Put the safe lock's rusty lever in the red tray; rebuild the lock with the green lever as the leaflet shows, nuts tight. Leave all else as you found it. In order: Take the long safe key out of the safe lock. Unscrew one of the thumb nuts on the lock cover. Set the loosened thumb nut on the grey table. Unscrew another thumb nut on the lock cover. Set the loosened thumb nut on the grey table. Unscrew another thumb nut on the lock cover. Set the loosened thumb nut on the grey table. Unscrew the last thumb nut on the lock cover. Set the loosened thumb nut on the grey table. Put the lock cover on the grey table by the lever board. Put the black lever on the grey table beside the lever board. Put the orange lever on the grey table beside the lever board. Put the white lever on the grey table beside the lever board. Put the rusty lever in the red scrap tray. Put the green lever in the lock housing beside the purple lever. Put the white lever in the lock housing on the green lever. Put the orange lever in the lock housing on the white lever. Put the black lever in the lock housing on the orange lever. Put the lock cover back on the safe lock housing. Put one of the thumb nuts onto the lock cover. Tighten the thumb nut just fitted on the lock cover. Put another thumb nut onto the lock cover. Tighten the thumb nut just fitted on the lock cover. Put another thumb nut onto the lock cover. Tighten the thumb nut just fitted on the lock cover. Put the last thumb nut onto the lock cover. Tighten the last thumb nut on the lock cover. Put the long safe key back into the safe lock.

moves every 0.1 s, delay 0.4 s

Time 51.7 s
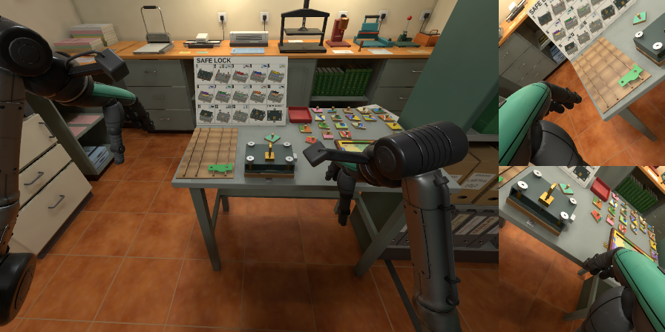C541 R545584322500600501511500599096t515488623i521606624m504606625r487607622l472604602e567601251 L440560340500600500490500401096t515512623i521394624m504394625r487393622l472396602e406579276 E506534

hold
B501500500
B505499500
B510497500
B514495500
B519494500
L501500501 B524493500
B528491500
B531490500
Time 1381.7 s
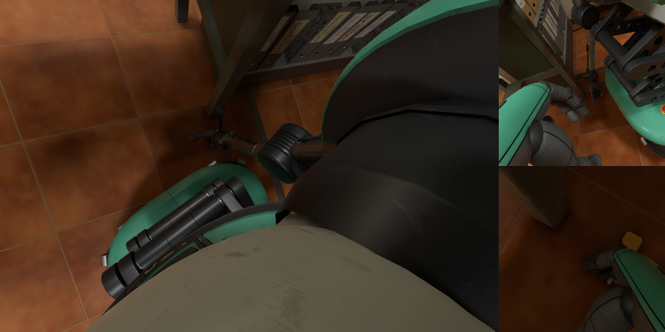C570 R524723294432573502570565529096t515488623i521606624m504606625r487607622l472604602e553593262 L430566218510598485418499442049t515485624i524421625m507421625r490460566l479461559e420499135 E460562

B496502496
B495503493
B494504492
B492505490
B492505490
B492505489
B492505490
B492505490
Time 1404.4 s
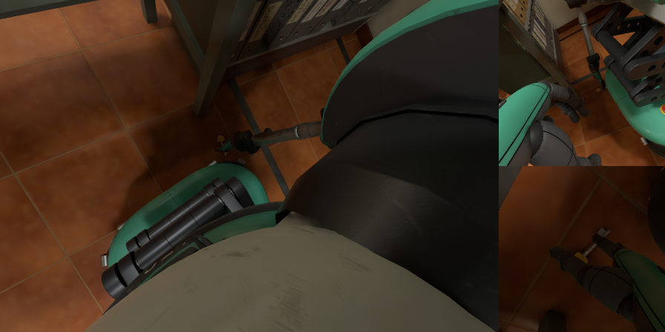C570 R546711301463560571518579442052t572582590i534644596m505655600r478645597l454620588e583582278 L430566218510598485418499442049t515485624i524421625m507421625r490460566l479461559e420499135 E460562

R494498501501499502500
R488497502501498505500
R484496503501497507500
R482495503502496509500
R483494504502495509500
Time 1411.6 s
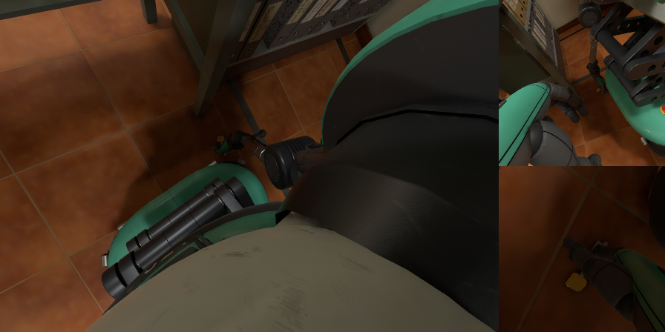C570 R548724299472572563516569429001t569588587i528605621m505603630r482604623l460589605e556593258 L430566218510598485418500442049t515485624i524421625m507421625r490460566l479461559e420499136 E460562

Rt503461524i497501502m500507498r501501500l501501500
Rt480429536i494500503m500506496r503502499l504503501
Rt449416529i494498503m499505496r504502499l507510499
Rt452438513i496498502r504502499l509511498
Rt465466499i497502499l508510497
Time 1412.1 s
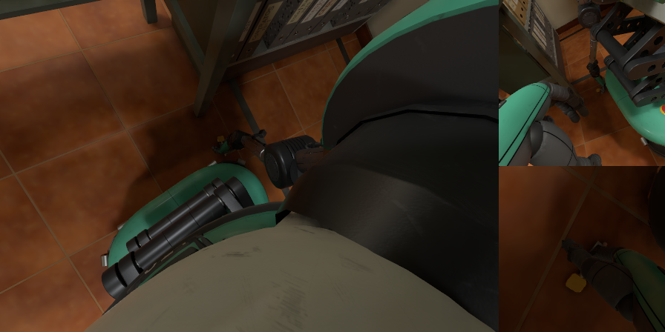C570 R548724298472572563516568429013t573575596i527605622m505601630r482604623l460589605e556593259 L430566218510598485418500442049t515485624i524421625m507421625r490460566l479461559e420499135 E460562

Ri497504499m500503499
Rt492496498i497505498l502503499
hold
R495499503i497505498m501503499
R496499502i497506498
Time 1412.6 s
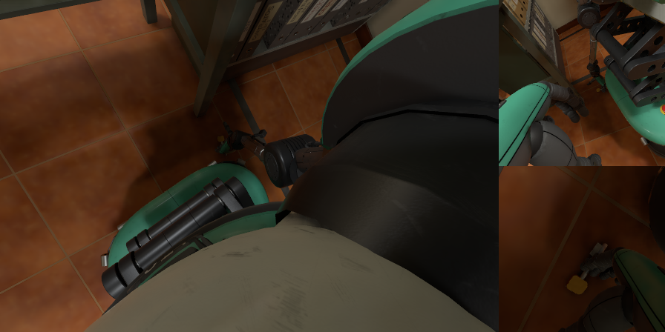C570 R549725298473573563517568429096t518489624i523603625m503604626r487607622l471603603e556593259 L430566218510598485418500442049t515485624i524421625m507421625r490460566l479461559e420499136 E460562

R497500502i496506498m502504499
R498500501i497506497
R498499501i497508496
hold
Ri498510495m503505499
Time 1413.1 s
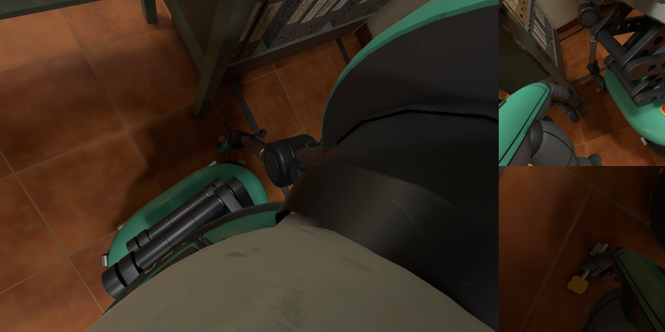C570 R549725299473573563517568429096t515488623i521602625m503605625r487607622l472603603e556593260 L430566218510598485418500442049t515485624i524421625m507421625r490460566l479461559e420499136 E460562

R498499500
R498499500i498510495m503504500
R498499499
Ri498510495
R499499499
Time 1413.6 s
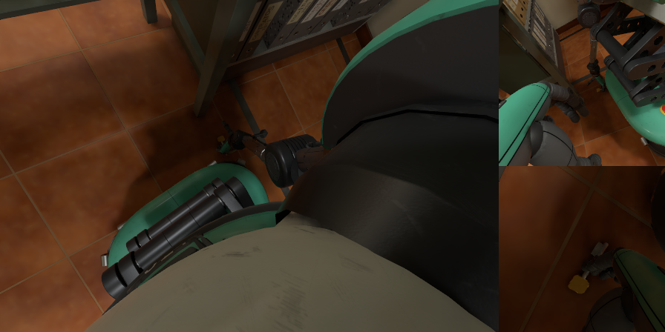C570 R549724299472572564517569429096t515488623i521603625m503607624r487607622l472603603e556593259 L430566218510598485418500442049t515485624i524421625m507421625r490460566l479461559e420499135 E460562

hold
R500499499m503501501
R500498499
R500498499
R500497499m503500500
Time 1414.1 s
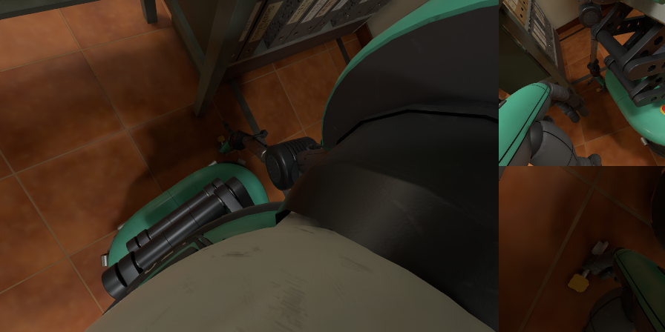C570 R549724299472571564516570430096t515488623i521606624m504608625r487607622l472603603e557593258 L430566218510598485418500442049t515485624i524421625m507421625r490460566l479461559e420499135 E460562

R500496500m503498500
R500495500i497504498
R500494500i498502498m501498500e506499489
R500494499i499501499
R501495500i502497501m498499500
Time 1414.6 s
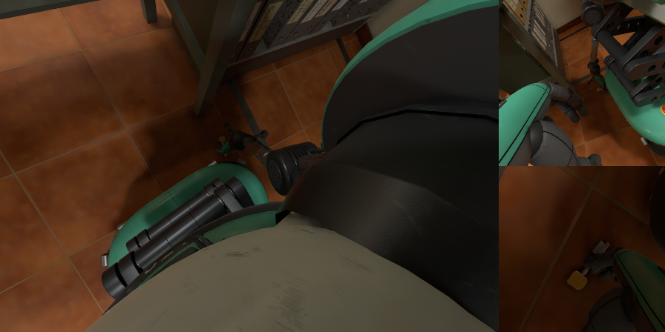C570 R549723298472571565516570430096t515488623i521610623m505608625r487607622l472603603e558593254 L430566218510598485418499442049t515485624i524421625m507421625r490460566l479461559e420499135 E460562

R500497500i502498501
R500499500
Ri501501500m499500500
hold
hold
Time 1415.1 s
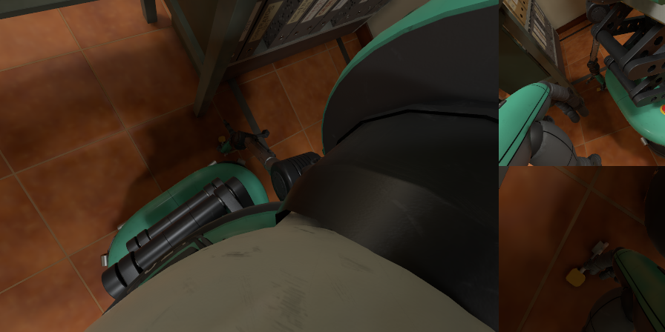C570 R549720298472571565516570431096t515488623i520604625m505606625r487607622l472603603e560592250 L430566218510598485418499442049t515485624i524421625m507421625r490460566l479461559e420499135 E460562

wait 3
R500499500
R499496502
R498492503
R497488506e505498489
R497487507e507497489
R498488507e506498491
R498490505e505498493
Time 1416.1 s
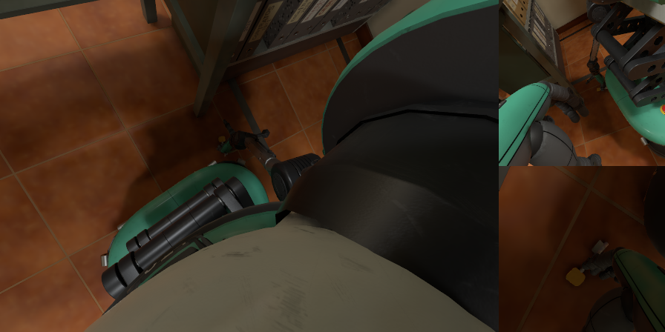C570 R549719299472571565516570431096t515488623i521605624m504606625r487607622l472603603e560592247 L430566218510598485418499442049t515485624i524421625m507421625r490460566l479461559e420499135 E460562

R498494503e504499497
R499498501
hold
hold
Rt501501501i500501500
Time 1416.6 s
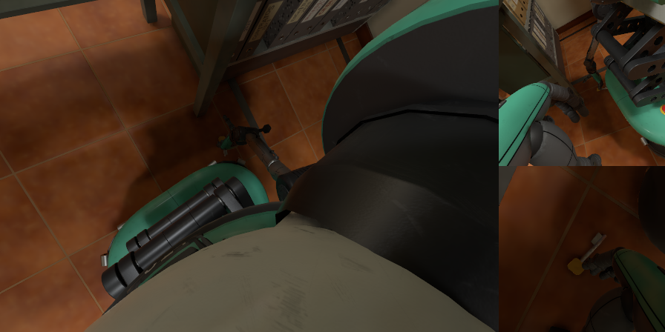C570 R548713302472571565516570430096t515488623i521605624m504606625r487607622l472603603e563591243 L430566218510598485418499442049t515485624i524421625m507421625r490460566l479461559e420499135 E460562

Rt520513503i501508497m500504500r500501500
Rt550542496i502521489m500514497r499509497l499503498
Rt558571477i504530481m500528492r498516494l496507495
Rt533587458i505532474m501535484r496529483l492514489
Rt495575457i503517483m501530481l490515487
Rt479545473r498514489l492514486
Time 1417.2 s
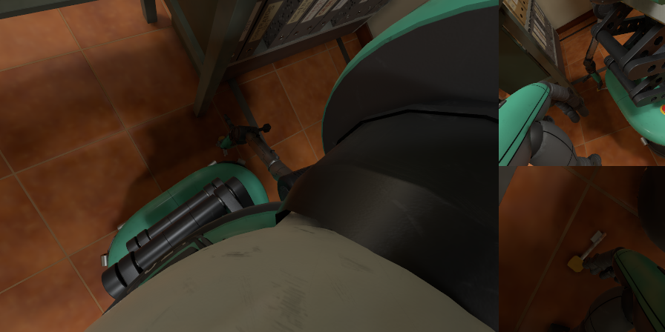C570 R547713302472571565516570431096t539502625i522614621m504612625r487609621l472603603e563591243 L430566218510598485418499442049t515485624i524421625m507421625r490460566l479461559e420499135 E460562

Rt484517491i500501498m500508492r499505495l495511488
Rt493505498i500492505m500498501r500501499l498505494
Rt500499501i498470512m500478514r501489507l500498501
Rt503496503i497450508m500451515r502466512l503480512
Rt501497503i498453497m500443503r503449505l506461510
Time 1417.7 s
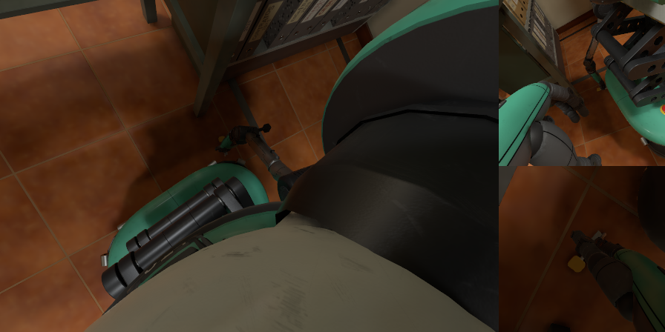C570 R548713302472571565516570431031t561600576i526640601m505652604r483639603l461620589e563591243 L430566218510598485418499442049t515485624i524421625m507421625r490460566l479461559e420499135 E460562

Rt504496502i499474494m500460495r502457497l506459501
Rt502498501i500491496m500483495r501475491l504470493
Ri500497498m500493497
Ri500498498l500494497
Ri499490494m500488493r501489495l501490495
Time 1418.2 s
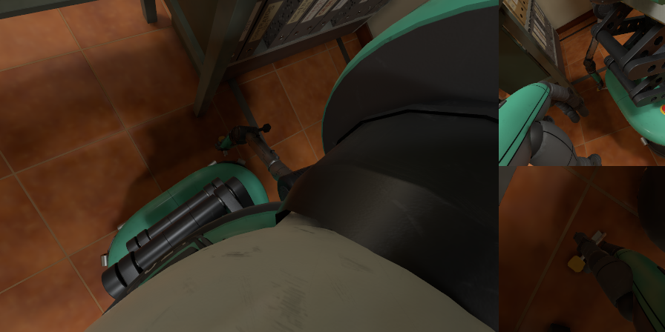C570 R547713302472571565516570431000t562598579i523584607m505591614r486588611l467583598e563591243 L430566218510598485418499442049t515485624i524421625m507421625r490460566l479461559e420499135 E460562

Ri499487492m500485492r501486492l501488493
Ri500487493m500486492r501487492l501490493
Ri500497498m500497498r500497498l500498498
Ri500498498m500497498r500498498l501498498
Rt498501500i500498498m500497498r500498498
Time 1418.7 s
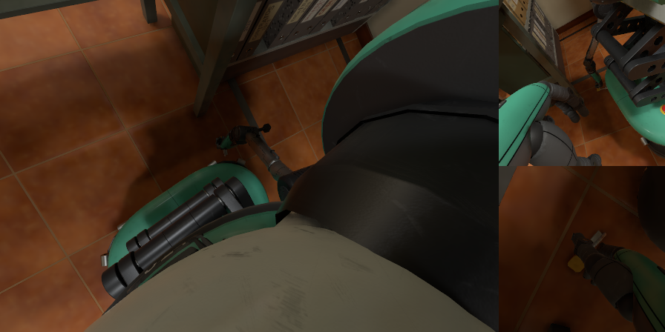C570 R547713302472571565516570431000t564596580i522572600m505575606r487570601l469561587e563591243 L430566218510598485418499442049t515485624i524421625m507421625r490460566l479461559e420499135 E460562

Rt496502500m500497498
Ri500498498m500497498r500498498l500498498
Rt497501499i500498498m500498498r500498498
Rt503498500i500498499m500499498r500498499
hold
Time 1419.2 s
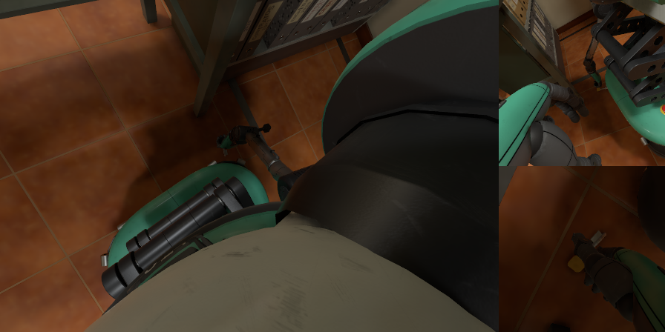C570 R547713302472571565516570431000t563596580i523566596m505567602r487563596l470557583e563591243 L430566218510598485418499442049t515485624i524421625m507421625r490460566l479461559e420499135 E460562

hold
Ri500495493m500494493r500494493l500496494
Ri500493490m500492489r500493489l500495491
Ri500493490m500492489r501493489l501495491
Ri500499499m500499499r501499499l501500499
Ri500500499m500500499r500500499l500500499
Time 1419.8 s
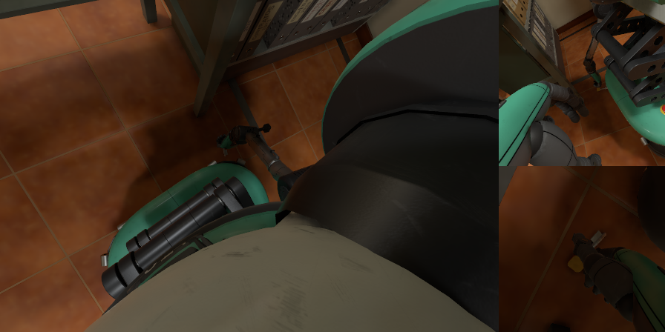C570 R547713302472571565516570431000t564596580i523563594m505565599r487560594l470555581e563591243 L430566218510598485418499442049t515485624i524421625m507421625r490460566l479461559e420499135 E460562

Rt499501500i500500499m500499499r500500499l500500499
Rt496502499i500499499m500499499r500499499l500500499
Rt494503499i500499499m500499499r500499499l500500499
hold
Rt495502499
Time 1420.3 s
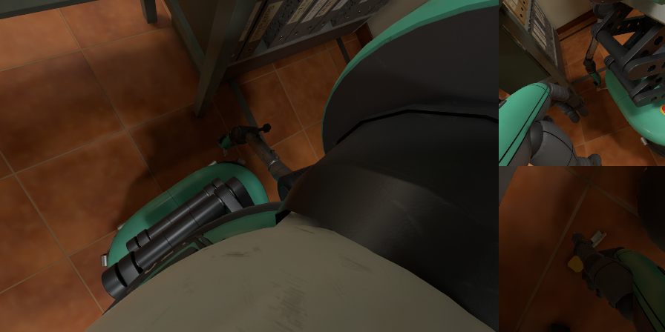C570 R547713302472571565516570431000t564596580i523557585m505558589r488554584l471550573e563591243 L430566218510598485418499442049t515485624i524421625m507421625r490460566l479461559e420499135 E460562

Ri500500499r500500499
hold
Rt498501500m500500499
hold
Rt501499501i500503510m500501506r500500501
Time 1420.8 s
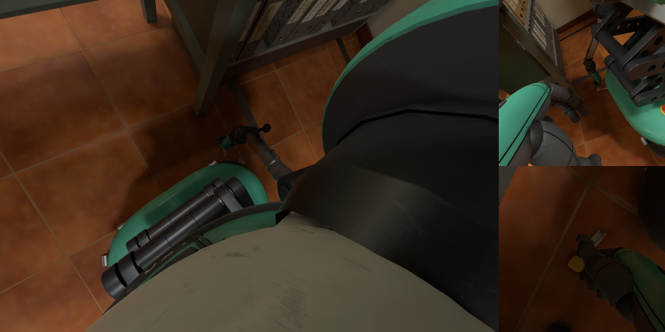C570 R547713302472571565516570431000t557599578i523556583m505556587r488553582l471550571e563591243 L430566218510598485418499442049t515485624i524421625m507421625r490460566l479461559e420499135 E460562

Rt507495503i502520528m500518528r500506517l500501506
Rt512492505i508554531m500559535r497536535l498514524
Rt510491507i510580503m501586511r492576522l490545528
Rt508492505m501574485r490583494l482565508
Rt504495503i503531483r493552481l484554488
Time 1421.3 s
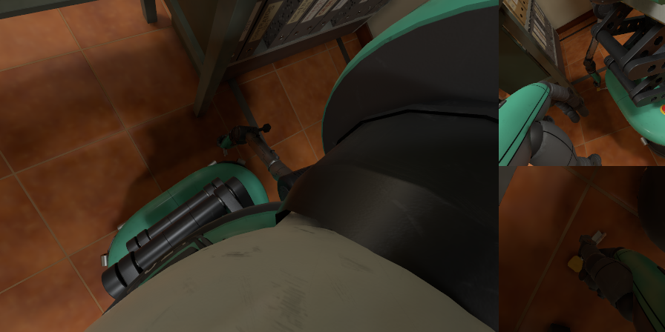C570 R547713302472571565516570431000t555599579i523557589m505557592r488553583l471550571e563591243 L430566218510598485418499442049t515485624i524421625m507421625r490460566l479461559e420499135 E460562

Ri501510490m500514487r497520483l491526484
Ri501506493m500506494r499507491l496510489
Rm500504495
Ri500501498m500498503r500498503l500499501
R501502499500502500500i500502498m500498502r500497504l500500499
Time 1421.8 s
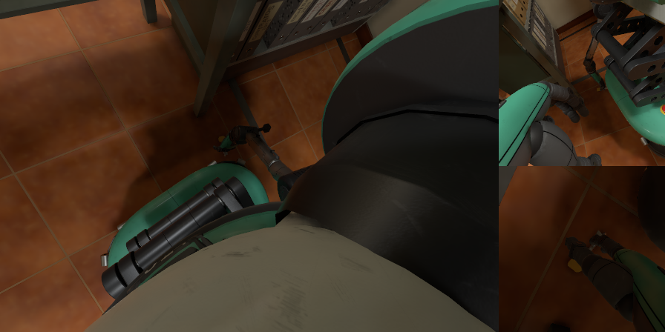C570 R547713302472571565516570431043t568588586i534641599m506651604r478642600l453617589e563591243 L430566218510598485418499442049t515485624i524421625m507421625r490460566l479461559e420499135 E460562

R502504498500503500500t498501500i499500500m500496505r500495506l500499501
R502505497500503500500t497502499i499498502m500493508r500494506l501496505
R502505497500503500500t495503499i499496504m500490510r501492508l502494508
R501505498500503500500t495504499i500495504m500488511r502488511l502493508
R501505498500503500500t495504498i500496503m500488509r502487510l502495505
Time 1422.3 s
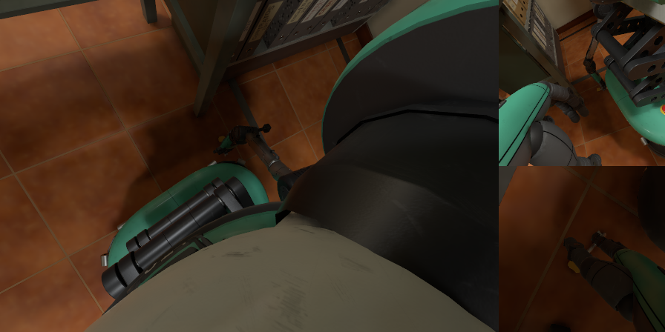C570 R548714302473571565515570430045t569588586i534643597m506653602r478645598l451622584e562591244 L430566218510598485418499442049t515485624i524421625m507421625r490460566l479461559e420499135 E460562

R501505498500503500500i500497502m500487509r502487509l502496503
R502505497500503500500t497501499i500497502m500486508r501487508l502495504
R502505498500503500500t498501500i500497501m500485507r502485508l502493505
R502505499t498501500i500498501m500485506r501486506l502492506
R501505499499502500500i499498500m500484506r502487504l502492505
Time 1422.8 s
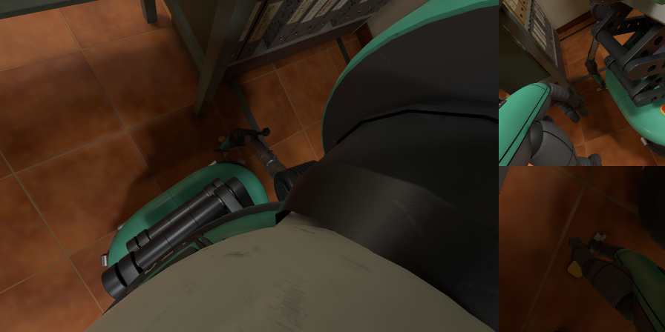C570 R549716301476570567511570430027t562593584i533633608m506637617r480628612l453614593e561591246 L430566218510598485418499442049t515485624i524421625m507421625r490460566l479461559e420499135 E460562

R501505499t500500499i499498500m500482505r502485504l502491505
R500505500t500499500i499498500m500482504r502484503l502491504
R500505499i500498500m500483502r502484502l502491503
Ri500498499m500484501r502485501l503491503
Rm500486500r501487500l503491502
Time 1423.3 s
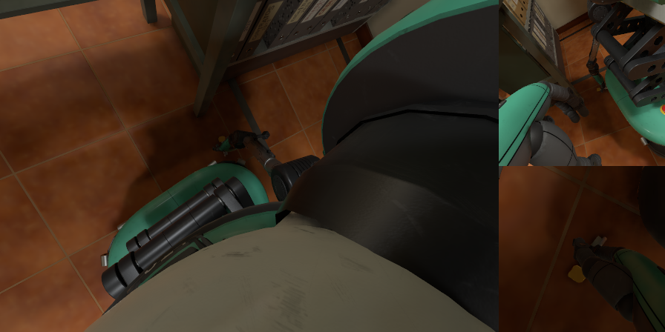C570 R550719300479571568508570429009t559595584i531624615m506612629r482606622l457603601e559592249 L430566218510598485418499442049t515485624i524421625m507421625r490460566l479461559e420499135 E460562

Ri500499499m500489499r501489499l502492502
Rt510494503i498485504m500523497r497520498l499500500
Ri498485505l499502499
R500498500t507496502i499494502m500527496r497525496l499507498
R500495500i500501500m500510498r499509498l500503499
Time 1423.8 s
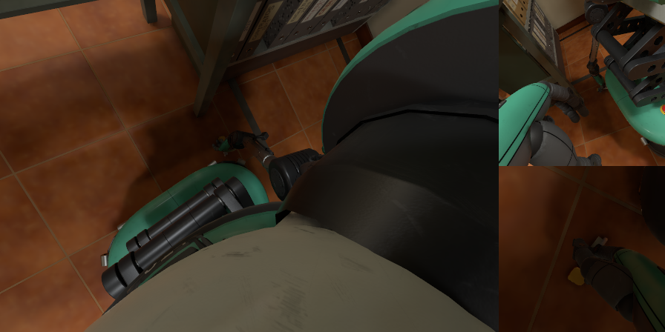C570 R550721300479571567507570429000t559594584i530619616m506586631r485582625l461588606e559592251 L430566218510598485418499442049t515485624i524421625m507421625r490460566l479461559e420499135 E460562

R500494500i501505499m500508498r499507498l499505499
R500495500
hold
hold
hold
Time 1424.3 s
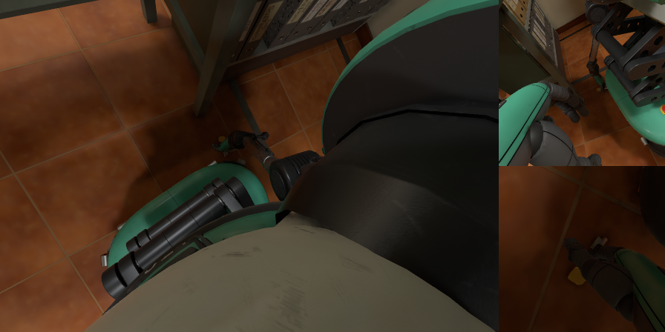C570 R550720300479571567508570429008t568588587i529608620m506615628r482608622l460592605e559592249 L430566218510598485418499442049t515485624i524421625m507421625r490460566l479461559e420499135 E460562

Rm500501499
Rt499501500i500498500m500498500r501498501l500499500
Rt498502499i499496501m500494502r501495502l501497501
Ri499493502m500491503r501492502l502495501
Rt499501500i499493502m500491502
Rt502498501i500499500m500500499r500500499l500499500
Ri500501500m500501499r500501500l500499500
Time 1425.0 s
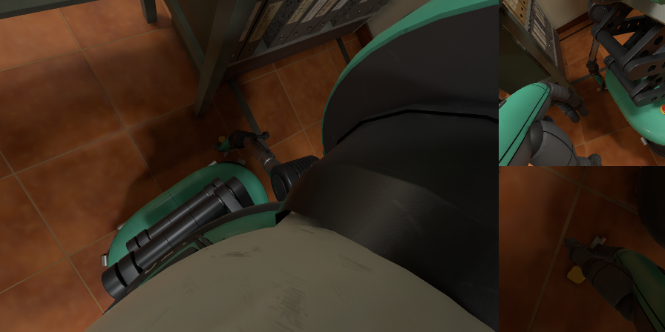C570 R550719299479571567508570429008t568589586i529609620m506616627r482609622l459593605e559592248 L430566218510598485418499442049t515485624i524421625m507421625r490460566l479461559e420499135 E460562

R500500500i500501500r500501500
R500501501
R500503501
R500504500
R500504499
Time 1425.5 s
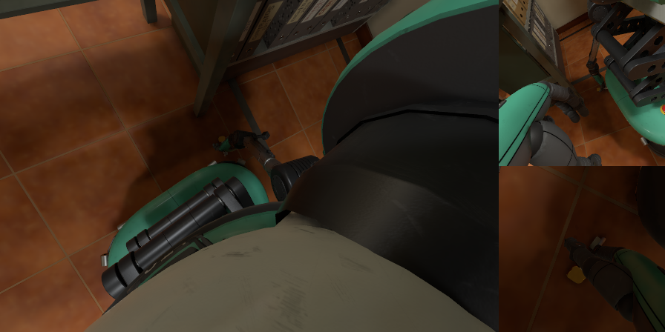C570 R550719299479571567508570429005t568588587i529605621m506611628r482605623l460589605e559592248 L430566218510598485418499442049t515485624i524421625m507421625r490460566l479461559e420499135 E460562

hold
R500501500
hold
R500500500
hold
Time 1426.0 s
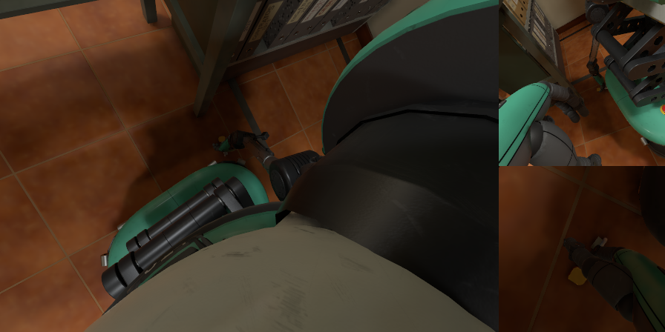C570 R550721300479571567508570429005t569588587i529604621m506611628r482604623l460589605e559592251 L430566218510598485418499442049t515485624i524421625m507421625r490460566l479461559e420499135 E460562

R499501501
R499503501
R499504501
R500504500
R500503500
R500503499
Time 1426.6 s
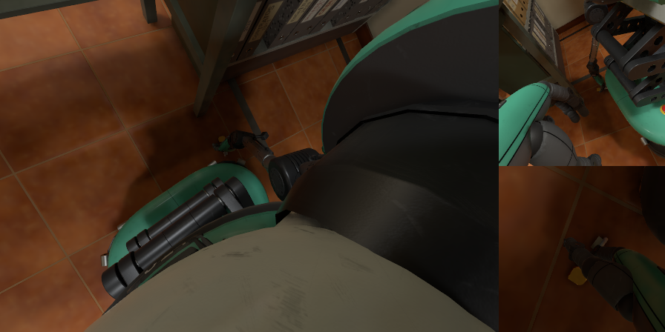C570 R549721300479571568507570429005t569588587i529604621m506611628r482604623l460589605e558592253 L430566218510598485418499442049t515485624i524421625m507421625r490460566l479461559e420499135 E460562

R499503500m500501500
R499504501
Rm500505500
Rm500508500
Rm501510499
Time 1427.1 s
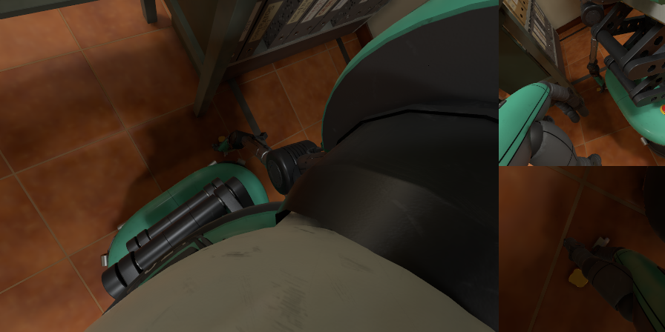C570 R550723299479571567508569428003t569588587i529604621m505607628r482604623l460589605e557593257 L430566218510598485418500442049t515485624i524421625m507421625r490460566l479461559e420499135 E460562

R498501505m501512498
Rm501514498
Rm501516497
R497501505504500500500m501518497
Rm502519496
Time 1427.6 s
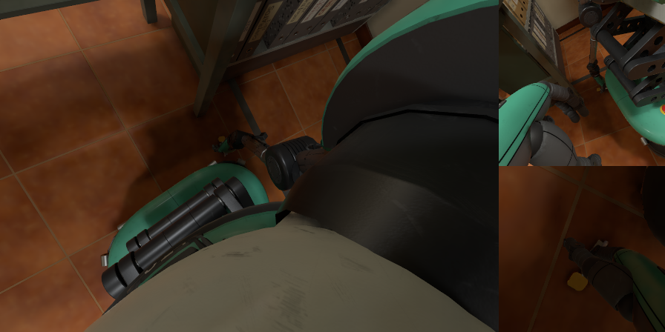C570 R550724299479573565508568427001t569588587i529604621m505603630r482604623l460589605e557593259 L430566218510598485418500442049t515485624i524421625m507421625r490460566l479461559e420499136 E460562

Rm502521495
Rt502497502m501509498
Rt506477515i498501502m500508498
Rt494444532i495501503m500507497r502501500l502503501
Rt461418535i494501502m499506496r504502499l506509500
Rt445429522i496500501m500505496r504502499l508510499
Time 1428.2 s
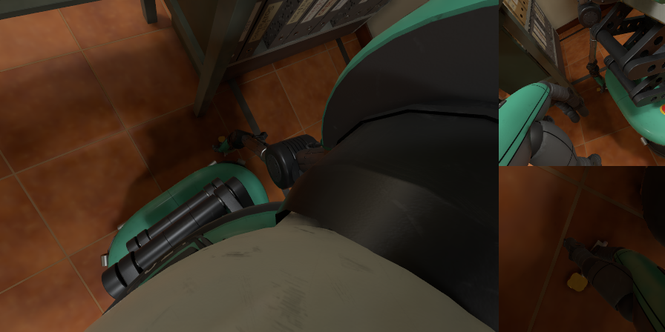C570 R550724299479574564508567426000t569588587i529604621m505602630r482604623l460589605e557593259 L430566218510598485418500442049t515485624i524421625m507421625r490460566l479461559e420499136 E460562

R495500505t459453504i497502499r503502499l509508498
Rt482477497i497503499l507505498
Rt490491497r501500500l503504498
Ri496505498m501503499
Rm501503499
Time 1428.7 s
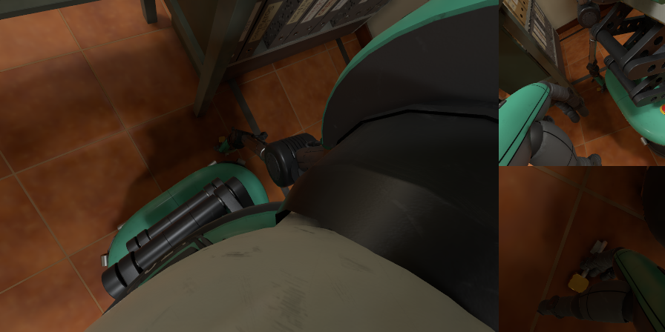C570 R551725299481574564509566426086t530502627i523603625m504604626r486606622l467599605e556593260 L430566218510598485418500442049t515485624i524421625m507421625r490460566l479461559e420499136 E460562

R495499503i496505498m501503499
R495498502i496506498
R496498501m502503499
R496499500i496506498m502503500
R497499499
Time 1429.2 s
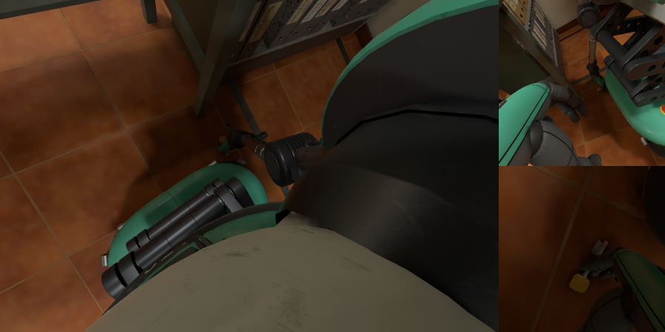C570 R551725299481574564509567426096t515488623i522603625m503605625r488607622l471604602e556593260 L430566218510598485418500442049t515485624i524421625m507421625r490460566l479461559e420499136 E460562

Ri496506497
hold
Ri496506498
Ri496506498
Rm502502500
